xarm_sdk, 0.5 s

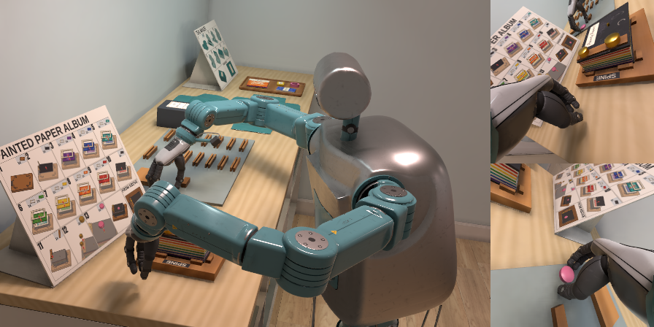R 539 -285 24, 0 0 -100, 90 43 0, 46, tips 15 17 124, 24 77 125, 6 77 125. L 614 197 48, 0 0 -100, -36 93 -1, 10, tips 15 -34 125, 21 -59 125, 4 -59 125. Base. Camera 641 1315 717, -18 -92 -35, -98 16 9
right.set_servo_cartesian([538.6, -285.2, 24.3, 180.0, -0.1, 115.4])
right.set_gripper_position(403)
right.move_thumb(14.7, 16.6, 124.4)
right.move_index(23.8, 77.2, 125.3)
right.move_middle(6.2, 77.0, 125.4)
left.set_servo_cartesian([614.2, 197.3, 47.9, -179.7, 0.1, -158.9])
left.set_gripper_position(88)
left.move_thumb(15.3, -34.5, 124.7)
left.move_index(21.0, -59.3, 125.1)
left.move_middle(3.6, -59.4, 125.2)
base.move(0.0, 0.0, 0.0)

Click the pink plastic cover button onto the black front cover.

right.set_servo_cartesian([538.7, -285.2, 23.1, 180.0, -0.1, 115.4])
right.set_gripper_position(278)
right.move_thumb(14.8, 23.9, 124.4)
right.move_index(23.8, 69.0, 125.3)
right.move_middle(6.1, 68.9, 125.4)
left.set_gripper_position(89)
left.move_thumb(15.3, -33.9, 124.4)
left.move_index(20.9, -59.4, 125.0)
left.move_middle(3.5, -59.6, 125.3)
